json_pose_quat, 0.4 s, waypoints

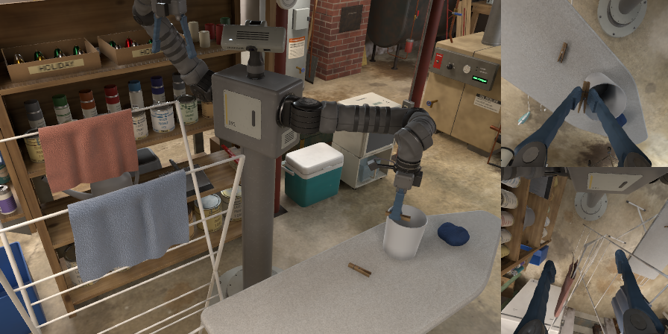R 327 -94 1451, 0 0 -100, -21 98 0, 124. L 169 644 1061, 1 0 -100, -97 -24 -1, 12. Camera 1200 898 1832, -67 -52 -53, -62 79 0
{"right": {"position": [0.327, -0.094, 1.451], "rotation": [0.001, 0.103, -0.995, -0.001], "gripper": 0.124}, "left": {"position": [0.169, 0.644, 1.061], "rotation": [0.003, -0.787, 0.617, -0.002], "gripper": 0.012}}

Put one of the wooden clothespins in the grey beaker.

{"right": {"rotation": [0.000, 0.103, -0.995, 0.000]}, "left": {"position": [0.112, 0.652, 1.017], "rotation": [0.002, -0.765, 0.644, -0.001], "gripper": 0.000}}
